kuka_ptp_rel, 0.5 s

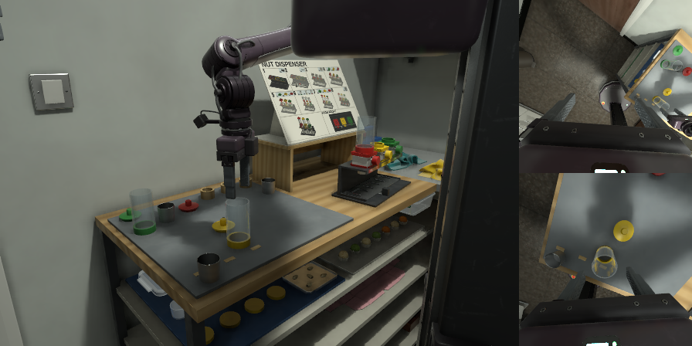R joints 52 55 -82 118 -79 -30 147, 329 -193 150, 0 0 -100, 3 -100 0, 76. L joints 128 34 -119 91 -84 30 141, 521 204 457, 0 0 -100, 0 -100 0, 110. Torso joints 939. Base. Camera 27 487 411, 33 -90 -30, -94 -34 -1

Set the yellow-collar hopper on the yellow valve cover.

R: PTP_REL {A1 1.23, A2 -1.15, A3 -1.67, A4 -0.92, A5 0.42, A6 -0.02, A7 0.01}
L: PTP_REL {A1 -0.06, A2 -0.10, A3 -0.11, A4 -0.35, A5 -0.01, A6 0.09, A7 -0.27}
